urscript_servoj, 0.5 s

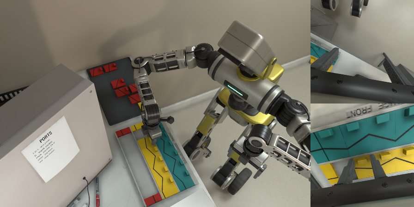R joints 69 46 -74 109 76 -95 81, 419 -181 32, 2 0 -100, 34 94 0, 38. L joints 102 60 -76 130 -70 104 -107, 309 209 197, 0 0 -100, 0 100 0, 110. Torso joints 297. Base. Camera 872 309 1176, -42 -44 -80, -72 69 1
servoj([1.2064, 0.7976, -1.2869, 1.9109, 1.3201, -1.6627, 1.4079]) # right
rq_move(168) # right
servoj([1.7745, 1.0437, -1.3312, 2.2698, -1.2178, 1.8148, -1.8588]) # left
rq_move(0) # left
set_torso([0.297])
set_base([0.000, 0.000, 0.0000])

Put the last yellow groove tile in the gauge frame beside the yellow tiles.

servoj([1.2273, 0.9928, -1.2069, 2.0963, 1.4271, -1.7177, 1.4011]) # right
set_base([0.000, 0.000, -0.0002])
